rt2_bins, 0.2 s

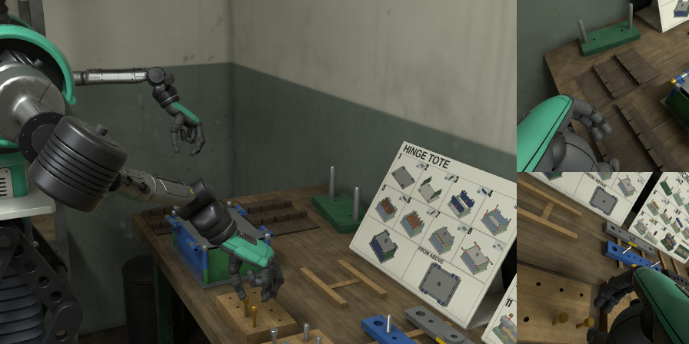R 381 -324 94, 0 0 -100, 94 -34 0, 27, tips 15 26 124, 23 67 126, 6 68 125, -10 40 66, -22 39 60. L 472 351 188, -27 -35 -90, -96 13 24, 31, tips 15 -24 124, 23 -70 125, 6 -70 125, -10 -40 66, -21 -39 60. Base. Camera -39 -1276 664, 39 87 -31, 91 -41 0

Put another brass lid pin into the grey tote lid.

0 128 128 128 128 128 128 185 128 128 128 128 128 128 128 128 128 128 128 128 128 128 128 137 140 131 144 111 111 174 128 128 128 128 128 128 128 128 128 128 128 128 128 128 128 128 128 128
